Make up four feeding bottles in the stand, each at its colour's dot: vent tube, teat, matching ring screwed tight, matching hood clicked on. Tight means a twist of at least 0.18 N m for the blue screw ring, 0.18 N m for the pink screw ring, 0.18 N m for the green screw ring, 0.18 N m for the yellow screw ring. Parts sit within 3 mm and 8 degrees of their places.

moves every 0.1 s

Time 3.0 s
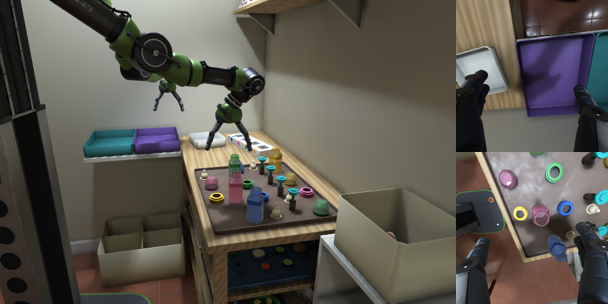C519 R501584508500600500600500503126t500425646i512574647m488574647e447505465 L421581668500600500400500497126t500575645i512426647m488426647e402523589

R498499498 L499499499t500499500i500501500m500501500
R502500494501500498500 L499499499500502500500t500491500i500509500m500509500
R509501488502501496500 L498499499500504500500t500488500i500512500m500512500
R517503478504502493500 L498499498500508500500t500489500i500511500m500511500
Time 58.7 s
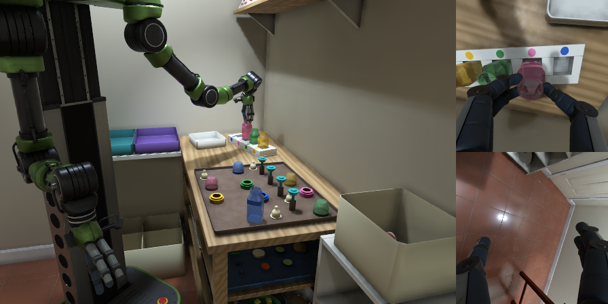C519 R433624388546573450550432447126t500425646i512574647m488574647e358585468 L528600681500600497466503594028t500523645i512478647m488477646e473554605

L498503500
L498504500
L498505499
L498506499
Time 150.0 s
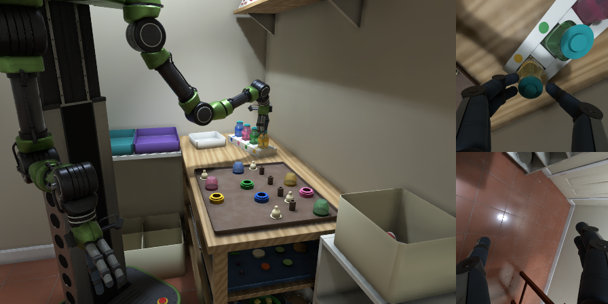C519 R433624388546573450550432447126t500425646i512574647m488574647e358585468 L548605644501600499543501590041t500530645i512472646m488471646e469569583

L499496499t500501500m500499500
L499487499
L498478496
L495470488500503500500
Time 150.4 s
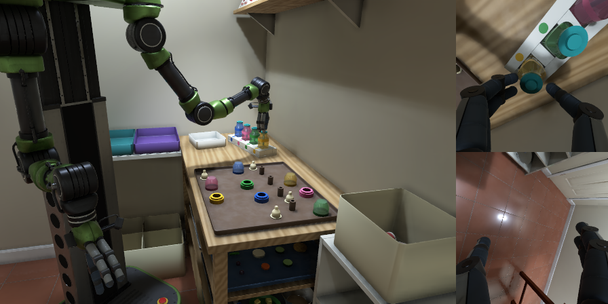C519 R433624388546573450550432447126t500425646i512574647m488574647e358585468 L548601644502600499543501590043t500530645i512471646m488470646e469569583

L491472476500506500500i500499500
L487482462500510500500
L485494450500513500500
L484506444500515501500
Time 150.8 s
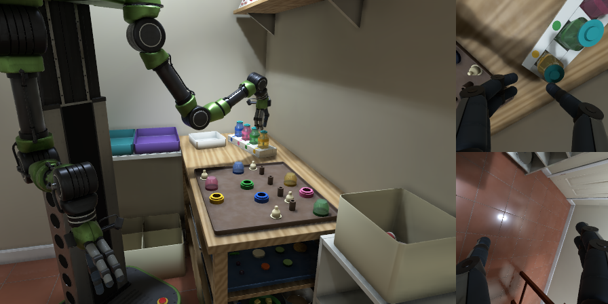C519 R433624388546573450550432446126t500425646i512574647m488574647e358585468 L544596631502600499554500584043t500531645i512470646m488470646e465573579

L483514441500516501500
L482520442500516501500
L481523443500516500500
L481525444500517500500
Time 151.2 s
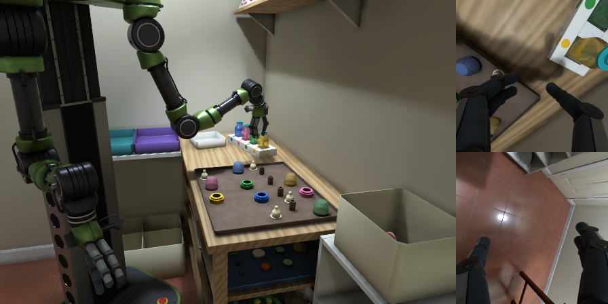C519 R433624388546573450550432447126t500425646i512574647m488574647e358585468 L538603612501600500568500573043t500531645i512470646m488470646e455580568

L482526445500517500500
L483527444500518500500
L484528447500517501500
L487531457500514500500
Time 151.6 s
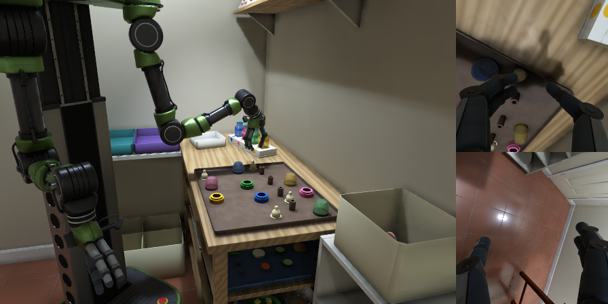C519 R433624388546573450550432446126t500425646i512574647m488574647e358585468 L533612594500600500581500558043t500531645i512470646m488470646e442584560

L490532470500510500500
L494531484
L496525493
L498516498
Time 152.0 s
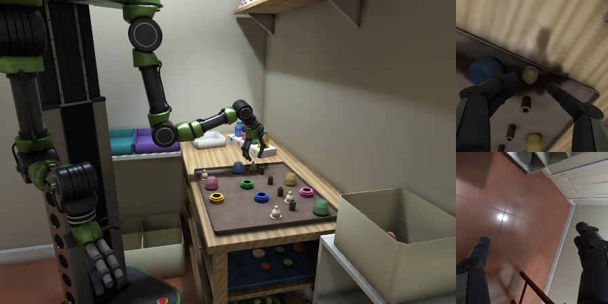C519 R433624388546573450550432446126t500425646i512574647m488574647e358585468 L531622588500600500585500553043t500531645i512470646m488470646e435585557

hold
hold
hold
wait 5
L499502500
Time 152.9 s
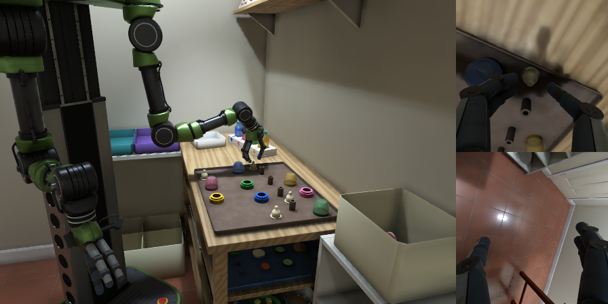C519 R433624388546573450550432446126t500425646i512574647m488574647e358585468 L531623588500600500585500553043t500531645i512470646m488470646e434585557

L499506500
L499511500
L499515499
L499516499
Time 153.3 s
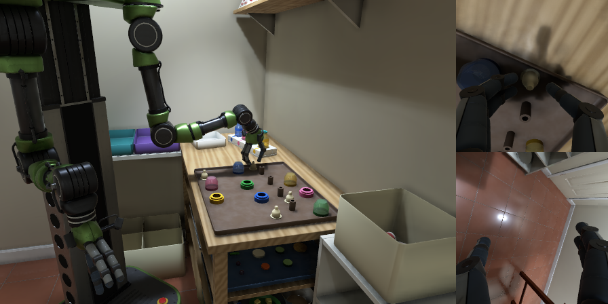C519 R433624388546573450550432446126t500425646i512574647m488574647e358585468 L531626588500600500585500553043t500531645i512470646m488470646e434585557

L499515499
L499513499
L499510500
hold
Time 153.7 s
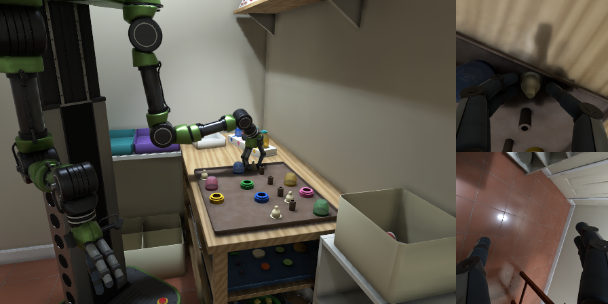C519 R433624388546573450550432446126t500425646i512574647m488574647e358585468 L531632587500600500585500553043t500531645i512470646m488470646e433585557

L499502500
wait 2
Lt500496500i500503500m500504500
Li500504500m500505500
Lt500495500
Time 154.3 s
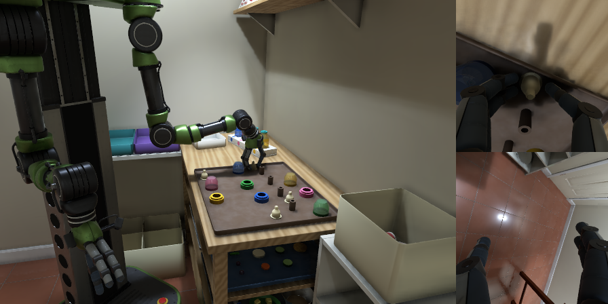C519 R433624388546573450550432446126t500425646i512574647m488574647e358585468 L531632587500600500585500553039t500528645i512472646m488472646e433585557

Lt500496500i500504500m500505500
Lt500496500i500504500m500505500
Lt500496500
Lt500496500i500504500m500505500
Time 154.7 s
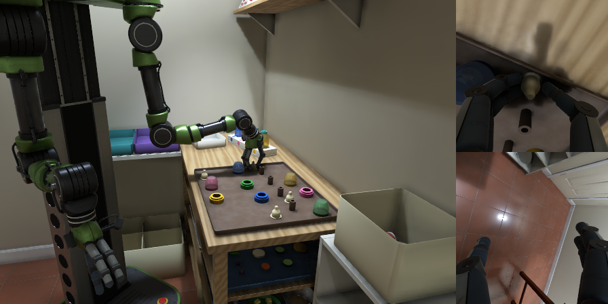C519 R433624388546573450550432446126t500425646i512574647m488574647e358585468 L531632587500600500585500553030t500524645i512476646m488477646e433585557

Lt500496500i500504500m500505500
Lt500496500
Lt500496500i500504500m500505500
Lt500501500i500504501m500499500
Lt500499500i500499501m500501500
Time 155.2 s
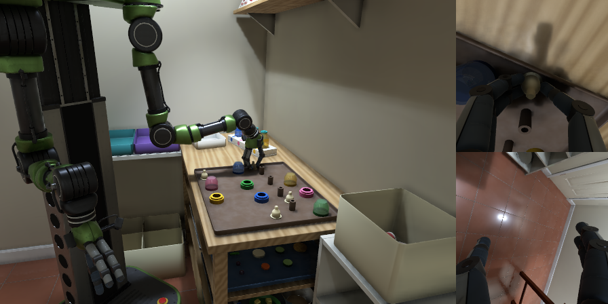C519 R433624388546573450550432446126t500425646i512574647m488574647e358585468 L531632587500600500585500553023t500521646i512481647m488481647e433585557

Lt500496499i500501500m500503499
Lt500492497i500503498m500506498
Lt500493498
Li500505498m500506498
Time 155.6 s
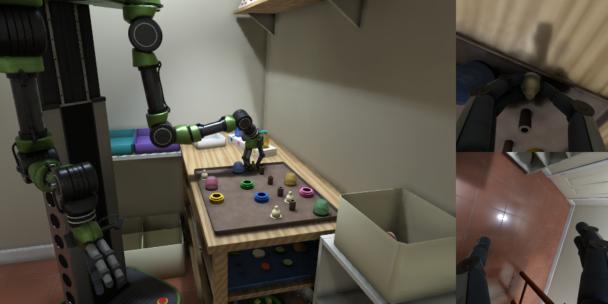C519 R433624388546573450550432446126t500425646i512574647m488574647e358585468 L531632587500600500585500553021t500519645i512480646m488481647e433585557

Lm500507498
L499494500t500494498
L498485500t500493498
L499471501
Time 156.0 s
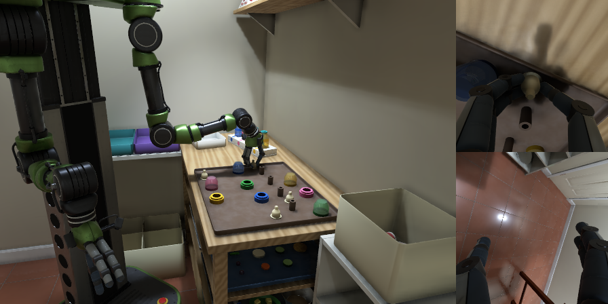C519 R433624388546573450550432446126t500425646i512574647m488574647e358585468 L531629587500600500585500553021t500519645i512481646m488482647e433585557

L499456502
L498449511500497500500i500505499
L495451526500493500500
L492460541500488500500t500492497i500506498m500508498
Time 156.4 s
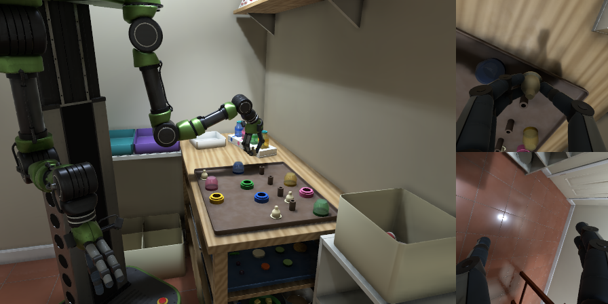C519 R433624388546573450550432446126t500425646i512574647m488574647e358585468 L530614592501600500583499556021t500519645i512481646m488481647e436585558

L490469552500485501500
L489474558500483501500
L488476561500483501500
L488476561500483500500
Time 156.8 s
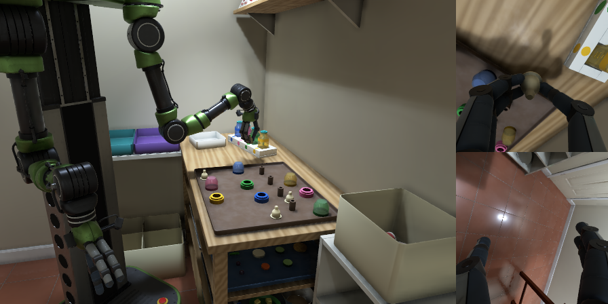C519 R433624388546573450550432447126t500425646i512574647m488574647e358585468 L528606609500600500572500569020t500518645i512481646m488482647e443583563

L487476560500483500500
L487477560501483500500
L487479560501484500500
L488482561501485500500
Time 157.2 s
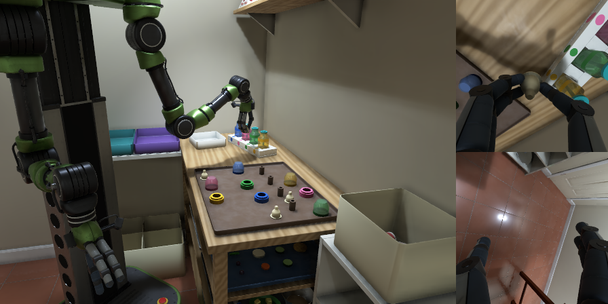C519 R433624388546573450550432447126t500425646i512574647m488574647e358585468 L524598632500600500556500583020t500518645i512481646m488482647e450581571

L489487563500485500500
L490490564500485500500
L491491565501486500500
L493491565501487500500
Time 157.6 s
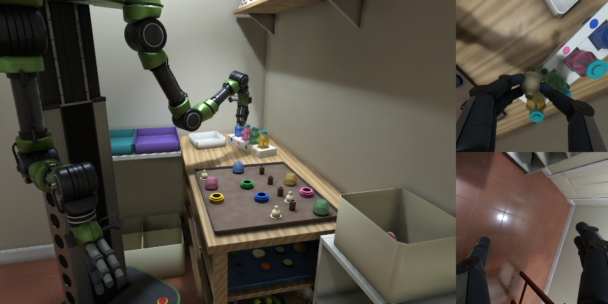C519 R433624388546573450550432447126t500425646i512574647m488574647e358585468 L521595653500600499541501591020t500518645i512481646m488482647e456576583

L494492565501488500500
L495494564501488500500
L494496564501488500500
L494498564501489500500
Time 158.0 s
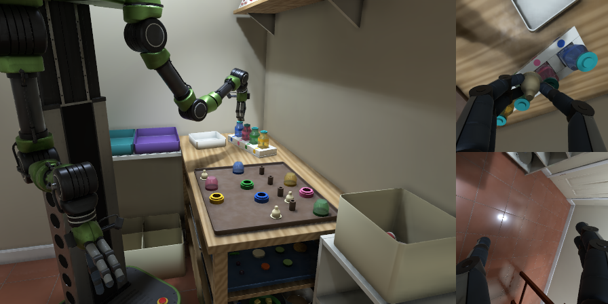C519 R433624388546573450550432447126t500425646i512574647m488574647e358585468 L520593672500600499529501596020t500518645i512481646m488482647e461568596

L495500565501489500500
L497502562501490499500
L497504555501492499500
L497508542501494499500
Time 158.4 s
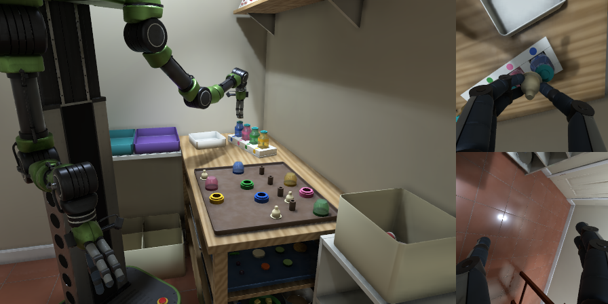C519 R433624388546573450550432447126t500425646i512574647m488574647e358585468 L519594693500600499518501598020t500518645i512481646m488482647e465556609

L498513525
L499513512501498500500
L499509504
hold
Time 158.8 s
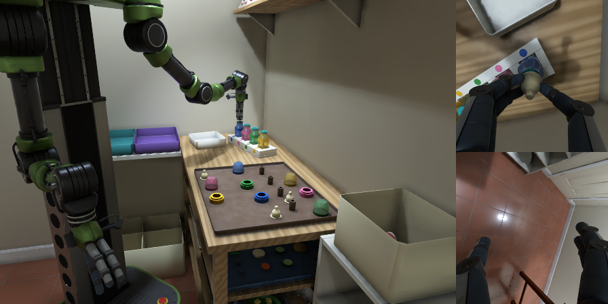C519 R433624388546573450550432447126t500425646i512574647m488574647e358585468 L519599700500600500515501599020t500518645i512481646m488482647e466552613

hold
hold
L499499499
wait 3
L499499498
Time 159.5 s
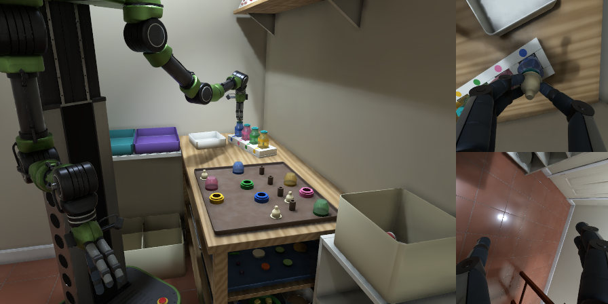C519 R433624388546573450550432447126t500425646i512574647m488574647e358585468 L519599700500600500515500599020t500518645i512481646m488482647e466552613

hold
hold
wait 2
L498500500499500499500
L497501500498500498500
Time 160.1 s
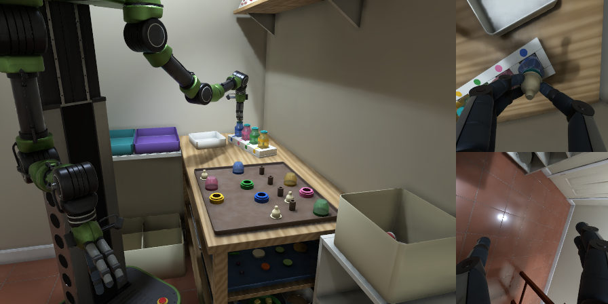C519 R433624388546573450550432447126t500425646i512574647m488574647e358585468 L519599699500600500515500599020t500518645i512481646m488482647e466552613

L496501500498500497500
L497502500498500497500
L497502500498500498500
L498502500t500493498i500507498m500509497
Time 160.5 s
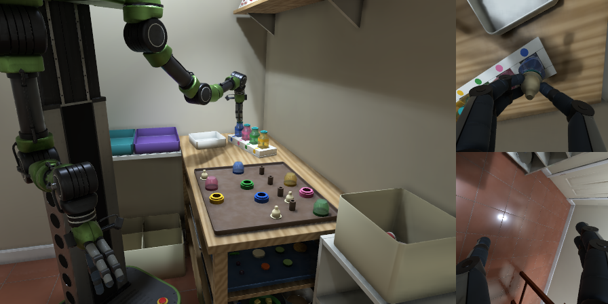C519 R433624388546573450550432447126t500425646i512574647m488574647e358585468 L519600700503600497515502599020t500518645i512481646m488482647e465553613

L498501500
L499501500
L499501500
L499501500
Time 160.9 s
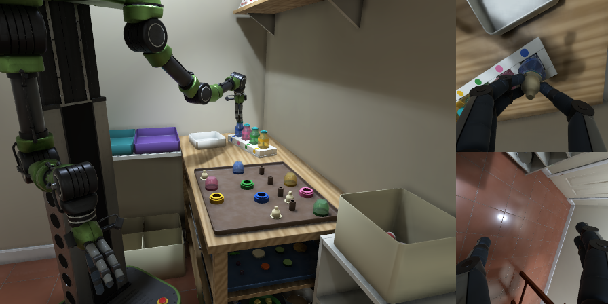C519 R433624388546573450550432447126t500425646i512574647m488574647e358585468 L519601700503600496515503599020t500519645i512481646m488482647e465552613

L499501500
hold
L499501499
hold
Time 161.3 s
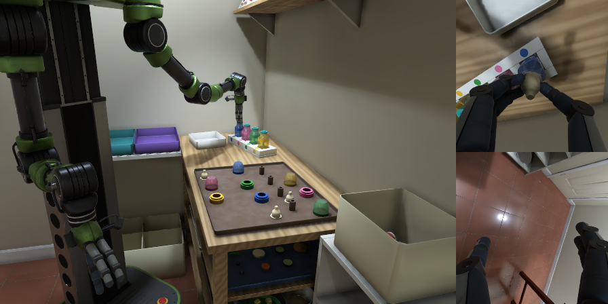C519 R433624388546573450550432447126t500425646i512574647m488574647e358585468 L519601700503600497515503599020t500519645i512481646m488482647e465552613

L499501499
L499501499
L499502499
L499499500
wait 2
